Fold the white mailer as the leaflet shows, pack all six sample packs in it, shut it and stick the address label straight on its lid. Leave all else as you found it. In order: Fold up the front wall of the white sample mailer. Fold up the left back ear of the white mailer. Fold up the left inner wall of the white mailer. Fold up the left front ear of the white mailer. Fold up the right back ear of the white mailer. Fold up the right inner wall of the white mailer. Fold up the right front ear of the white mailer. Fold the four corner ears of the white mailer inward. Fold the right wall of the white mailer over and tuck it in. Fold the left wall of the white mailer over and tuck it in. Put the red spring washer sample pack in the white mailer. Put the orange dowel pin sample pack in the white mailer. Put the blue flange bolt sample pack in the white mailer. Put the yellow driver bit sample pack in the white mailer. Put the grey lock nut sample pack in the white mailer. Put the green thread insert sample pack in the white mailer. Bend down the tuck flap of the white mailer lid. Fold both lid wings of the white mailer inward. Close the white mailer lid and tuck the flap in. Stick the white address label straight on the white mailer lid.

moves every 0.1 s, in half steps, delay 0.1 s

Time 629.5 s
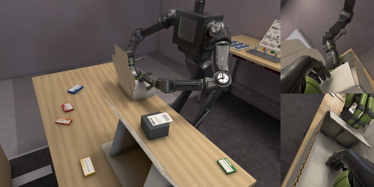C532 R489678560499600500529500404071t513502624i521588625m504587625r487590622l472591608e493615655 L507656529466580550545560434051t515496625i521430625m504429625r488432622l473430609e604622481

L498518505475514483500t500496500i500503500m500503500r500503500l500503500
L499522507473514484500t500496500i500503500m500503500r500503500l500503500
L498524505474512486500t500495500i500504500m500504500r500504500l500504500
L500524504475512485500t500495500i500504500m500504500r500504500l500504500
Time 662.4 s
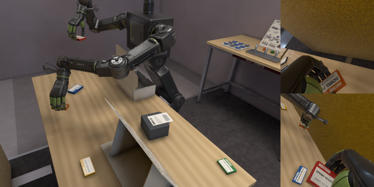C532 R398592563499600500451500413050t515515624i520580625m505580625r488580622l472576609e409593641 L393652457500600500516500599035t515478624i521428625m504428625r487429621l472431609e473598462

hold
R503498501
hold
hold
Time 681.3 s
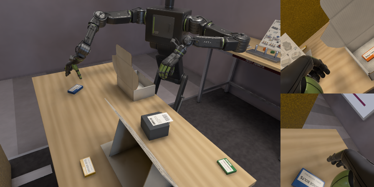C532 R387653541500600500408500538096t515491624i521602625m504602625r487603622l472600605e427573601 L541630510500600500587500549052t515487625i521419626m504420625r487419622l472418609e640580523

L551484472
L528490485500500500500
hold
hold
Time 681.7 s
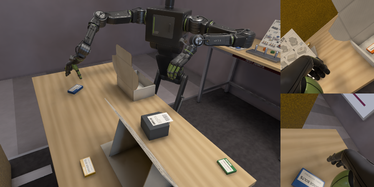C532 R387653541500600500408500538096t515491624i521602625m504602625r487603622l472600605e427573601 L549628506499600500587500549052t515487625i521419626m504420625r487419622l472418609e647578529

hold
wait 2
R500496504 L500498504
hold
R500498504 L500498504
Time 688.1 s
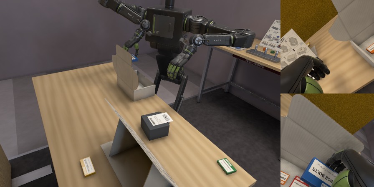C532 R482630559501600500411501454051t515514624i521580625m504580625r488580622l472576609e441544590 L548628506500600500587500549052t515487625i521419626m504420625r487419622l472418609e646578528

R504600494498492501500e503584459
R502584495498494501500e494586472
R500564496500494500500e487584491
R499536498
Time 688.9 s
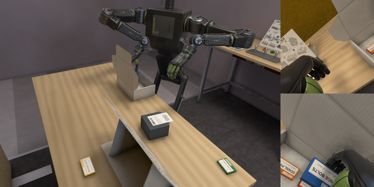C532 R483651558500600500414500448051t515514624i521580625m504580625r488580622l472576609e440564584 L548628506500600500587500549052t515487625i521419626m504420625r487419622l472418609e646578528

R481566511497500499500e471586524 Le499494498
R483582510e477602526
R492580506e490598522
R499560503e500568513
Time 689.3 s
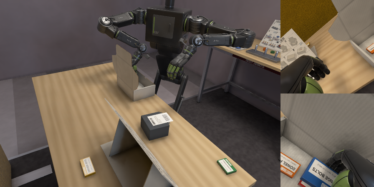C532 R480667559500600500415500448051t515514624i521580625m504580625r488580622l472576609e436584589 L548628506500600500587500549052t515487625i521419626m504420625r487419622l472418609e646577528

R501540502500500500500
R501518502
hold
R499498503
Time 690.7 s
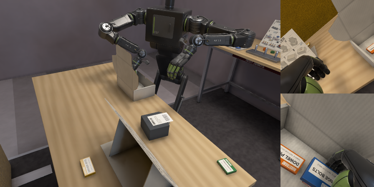C532 R480673559500600500415500448051t515514624i521580625m504580625r488580622l472576609e437590590 L548628506500600500587500549052t515487625i521419626m504420625r487419622l472418609e646577528

R501510502e497524512
R499510503e500520509
R499496503e501496497
hold
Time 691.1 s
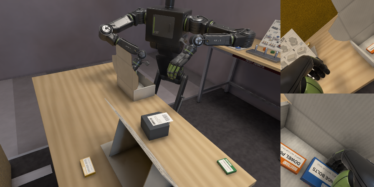C532 R480675559500600500415500448051t515514624i521579625m504580625r488580621l472576609e436592591 L548628507500600500587500549052t515487625i521419626m504420625r487419622l472418609e646577528

hold
hold
R500498504
hold
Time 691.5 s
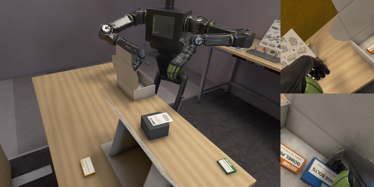C532 R480674559500600500415500448051t515514624i521579625m504580625r488580622l472576609e436592591 L548628506500600500587500549052t515487625i521419626m504420625r487419622l472418609e646577528

Rt500516498i500490499m500498500r500498500
Rt500505500i500496500m500499500r500499500
Rt500499500i500501500m500501500r500501500l500501500
Rt500497500i500503500m500503500r500503500l500504500
Rt500496500i500505500m500505500r500505500l500506500
Rt500492500i500508500m500507500r500507500l500512500
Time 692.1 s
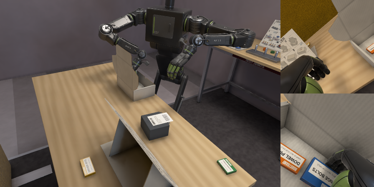C532 R480674559500600500415500448056t515511624i521582625m504582625r488582622l472579609e436592591 L548628506500600500587500549052t515487625i521419626m504420625r487419622l472418609e646577528

Rt500494500i500505500m500504500
Rt500497500m500502500
hold
Rt500501500
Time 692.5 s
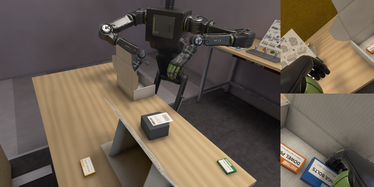C532 R480674559500600500415500448067t515506625i521588625m504587625r488588622l473588610e436592591 L548628506500600500587500549052t515487625i521419626m504420625r487419622l472418609e646577528

Rl500502499
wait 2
R499456503 L499456503
R499414503 L499416503
R499396503e485440505 L500400504
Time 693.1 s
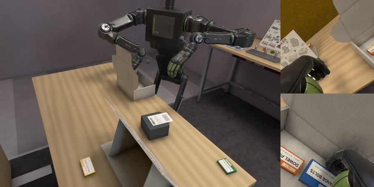C532 R480665559500600500414500448067t515506625i521588625m504587625r488588622l473587610e434587592 L548620506500600500587500549052t515487625i521419626m504420625r487419622l472418609e646576528

R500398504e488436503 L498402505
R499398503e487432506 L499402503
R499400503 L499406503
R499398503e497420508 L499422503
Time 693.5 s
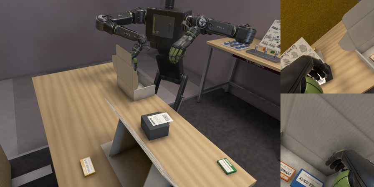C532 R480643559501600500414500448067t515506625i521588625m504587625r488588622l473587610e432573593 L548599506500600500587500549052t515487625i521419626m504420625r487419622l472418609e643571526

R498400505e502402510 L500444504
R500398504e510388517 L500470504
R501398502501498502500e507404525 L499490503
R501398502e506422532
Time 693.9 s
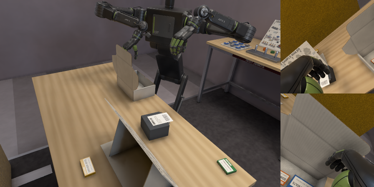C532 R480622559500600500415500448067t515506625i521588625m504587625r488588622l473587610e433552597 L548592506500600500587500549052t515487625i521419626m504420625r487419622l472417609e642570524

R499400503500500500500e509416540
R497400503e512420545
R499398503e509436544
R499400503e516434550
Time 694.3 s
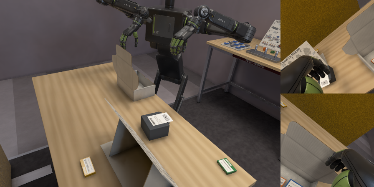C532 R480600559501600500414500448067t515506625i521588625m504587625r488588622l473587610e435536606 L548592506500600500587500549052t515487625i521419626m504420625r487419622l472418609e642570524

R499402503e518438549
R499412503499500503500
R499430503e512468527
R499458503500500500500e509478520
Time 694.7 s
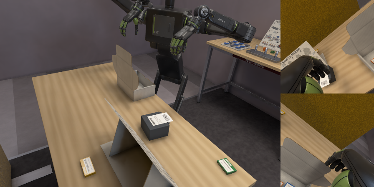C532 R481581559500600500415500448067t515506625i521588625m504587625r488588622l473587610e438525615 L548592506500600500587500549052t515487625i521419626m504420625r487419622l472418609e642570524

hold
hold
hold
hold
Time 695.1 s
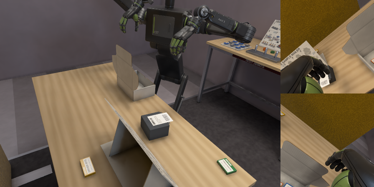C532 R481579559500600500415500448067t515506625i521588625m504587625r488588622l473587610e439524616 L548592506500600500587500549052t515487625i521419626m504420625r487419622l472418609e641570524

hold
B499502499
B498509496
B495520492
B492531488
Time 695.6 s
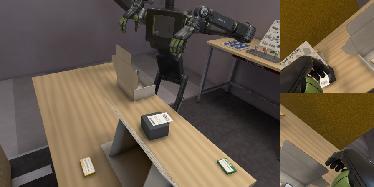C532 R481579559501600500414500449067t515506625i521588625m504587625r488588622l473587610e443524616 L549592506500600500588500548052t515487625i521419626m504420625r487419622l472417609e644570522

B490540485
B489546482
B488552479
B487555478
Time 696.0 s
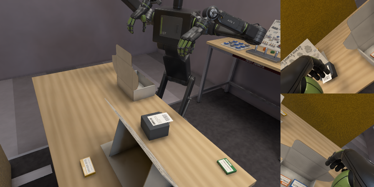C532 R497579557500600500412500453067t515506625i521588625m504587625r488588622l473587610e462524616 L562592500500600500590500544052t515487625i521419626m504420625r487419622l472418609e658570511

B487556477
L499498503 B487555478
B487553479
B488549481
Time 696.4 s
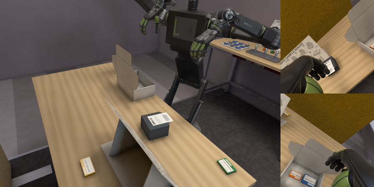C532 R516579552500600500409500459067t515506625i521588625m504587625r488588622l473587610e485524614 L577592492500600500593500538052t515487625i521419626m504420625r487419622l472417609e674570496

B490542483
B492533487
B494523491
B497513495
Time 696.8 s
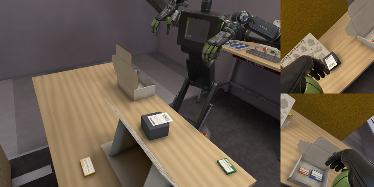C532 R531579548500600500407500463067t515506625i521588625m504587625r488588622l473587610e499524613 L589592485500600500594500534052t515487625i521419626m504420625r487419622l472418609e682570486

B500505497
B505503498
B511506496
B518510493
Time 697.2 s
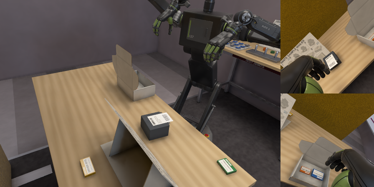C532 R531579548500600499407500464067t515506625i521588625m504587625r488588622l473587610e500524612 L588591485500600500595500533052t515487625i521419626m504420625r487419622l472418609e682570484

B524514491
B530518489
B535521487
B540524484
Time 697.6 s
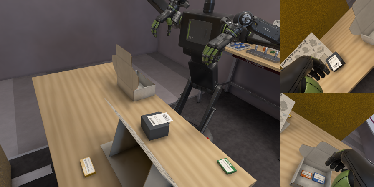C532 R527579537500600500406500467067t515506625i521588625m504587625r488588622l473587610e498524599 L583592471500600500595500530052t515487625i521419626m504420625r487419622l472418609e676570466

B545526482
B549528481
B553530480
B556532479
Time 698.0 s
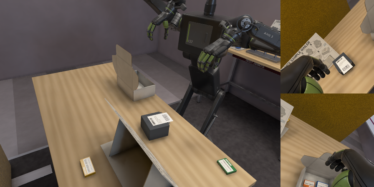C532 R519579519500600499404500472067t515506625i521588625m504587625r488588622l473587610e493524582 L571592450500600500597500525052t515487625i521419626m504420625r487419622l472418609e664570439

B558533478
B560535477
B561536476
R499498503 B562536476
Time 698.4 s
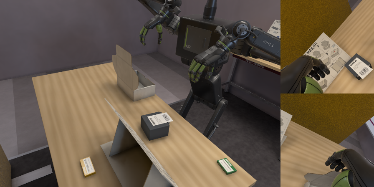C532 R508579496500600500402500479067t515506625i521588625m504587625r488588622l473587610e486524561 L555592424500600500598500518052t515487625i521419626m504420625r487419622l472418609e647570406

B562535477
B560534477
B559534477
B556532478
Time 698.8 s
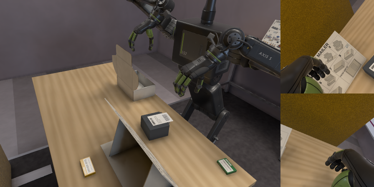C532 R495579473500600500401500486067t515506625i521588625m504587625r488588622l473587610e478524540 L537592398500600500599500511052t515487625i521419626m504420625r487419622l472417609e627570374

B553531480
B550529481
B546527482
B542524484
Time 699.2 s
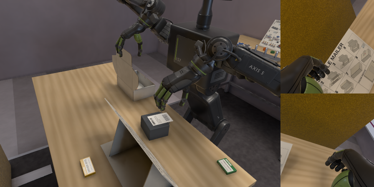C532 R484579457500600500400500491067t515506625i521588625m504587625r488588622l473587610e472524527 L522592379500600500600500506052t515487625i521419626m504420625r487419622l472418609e613570354

B537521486
B531518488
B525515490
B519512493
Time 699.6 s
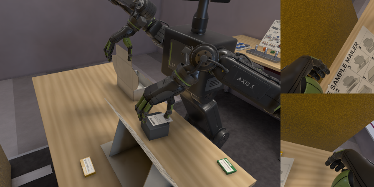C532 R473579443500600500400500496067t515506625i521588625m504587625r488588622l473587610e464524513 L507592364500600500600500501052t515487625i521419626m504420625r487419622l472417609e596570333

B513508495
B507504497
hold
hold
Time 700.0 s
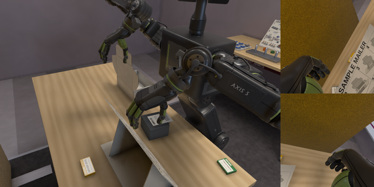C532 R470579439500600500400500497067t515506625i521588625m504587625r488588622l473587610e462524510 L503592359500600500600500499052t515487625i521419626m504420625r487419622l472417609e593570329

hold
hold
hold
hold
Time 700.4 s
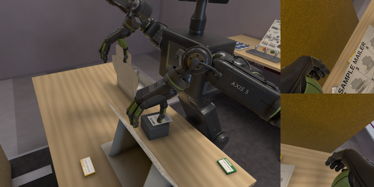C532 R470579439500600500400500497067t515506625i521588625m504587625r488588622l473587610e462524509 L503592360500600500600500499052t515487625i521419626m504420625r487419622l472418609e593570329

hold
hold
hold
R481510491500478500500t500488500i500512500m500512500r500512500l499512496 L488500473500506500500t500512500i500489500m500488500r500488500l501493500
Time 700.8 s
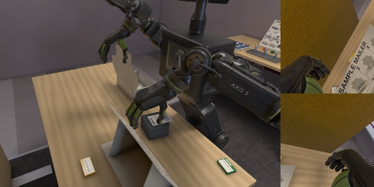C532 R470579439500600500400500497067t515506625i521588625m504587625r488588622l473587610e462524509 L503592360500600500600500499052t515487625i521419626m504420625r487419622l472418609e593570329

R460524479500458500500t500482498i500518498m500519500r500516500l499517493 L473502440500512500500t500523499i500477499m500476500r500480500l500479494
R450532472500450500500t500485498i500515498 L466504425500516500500t500521499r500479499
R450530472498448501500i500506499r500508500l499509495 L465504428498516501500i500489499l500490495
R451528474498448501500i500502500r500504500 L468502429498514501500l500496498
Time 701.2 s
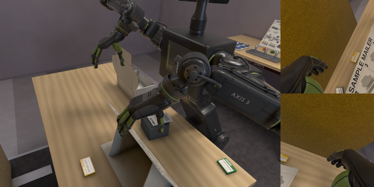C532 R462585434501600501405501468096t515489623i521605624m504605625r488603622l472602603e456535515 L497593347500600501600500490096t515509624i521397625m504397625r487398622l472400604e590571328

R453528475499448503500e482548532 L473500431498514501500t500501500
R453528475499448503500e485546525 L472500429499516503500
R453526473496450502500e486546522 L470502430499516503500
R451528474498450501500 L469504428498514501500
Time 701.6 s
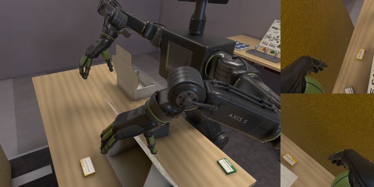C532 R453591429500600501421501438096t515488623i521606624m504606625r488606622l472601604e453542520 L491594333500600500598500480096t515511624i521396625m504396625r487395621l472397603e585572328

R450528472498448501500 L468506429498514501500
R450528472498448501500 L469516433498516501500
R451528474496450502500 L473530440498516501500
R453530475496450502500 L481550454e465508501
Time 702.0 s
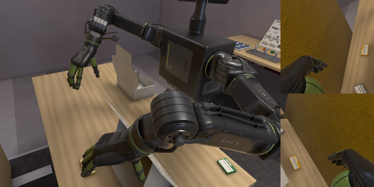C532 R441598422500600501454501411096t515488623i521606624m504606625r488606622l472601604e449554521 L483597316500600501595500467096t515511624i521396625m504396625r487395621l472397603e572574328

R457530473498450501500 L489564470
R463532473499450503500 L494572483498500501500
R470538472499450503500 L496576491
R480558465499456503500 L496578495
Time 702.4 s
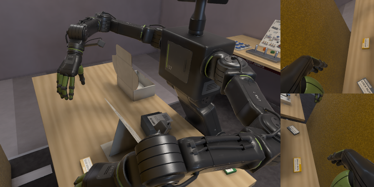C532 R432606415500600500490500401096t515488623i521606624m504606625r488606622l472601604e446562513 L481612309500600500594500465096t515511624i521396625m504396625r487395621l472397603e570579328

R490580458498464501500e489546437 L497576497
R503594454500468500500 L498576496
R517596455501470502500 L498578496
R524596456499472503500 L498576496
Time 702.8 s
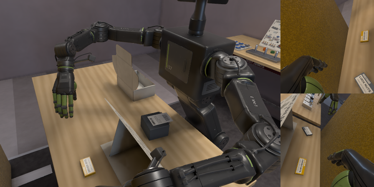C532 R430621407501600500515500401096t515488623i521606624m504606625r488606622l472602604e445570504 L480627308500600500594500465096t515511624i521396625m504396625r487395621l472397603e570584329

R522596457498472501500 L498574496
R522598457498472501500 L497572497e482524508
R520594458498472501500 L497566497
R517576466499478503500 L499550498
